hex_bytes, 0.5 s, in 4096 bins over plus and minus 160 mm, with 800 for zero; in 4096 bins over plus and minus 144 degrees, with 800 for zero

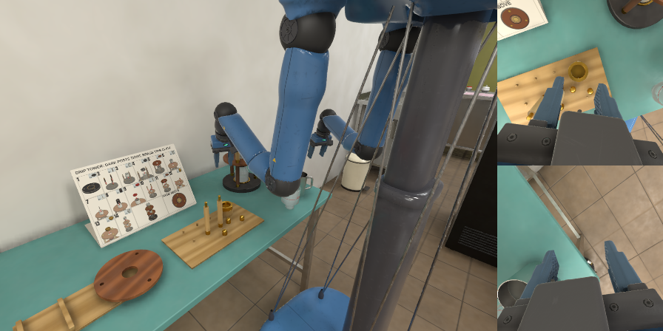R 363 496 1259, -9 97 24, 93 0 36, 65. L -96 404 930, -9 95 31, 96 -1 29, 44. Base. Camera 662, 0 41 91, 100 -1 0

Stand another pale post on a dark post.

8008008008008008004F83584E48B98057CA7FB88A800800800
